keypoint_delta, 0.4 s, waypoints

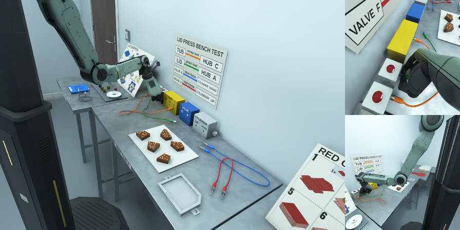R -45 606 1296, 11 85 51, 51 39 -77, 0, tips 19 43 129, 24 68 133, 8 54 76, -14 51 68. Base. Camera 641, 4 49 87, 100 -8 0

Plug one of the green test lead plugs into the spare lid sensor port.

R505499503500498501500498501t507527483i507472478m500500500r500500500 B500500500
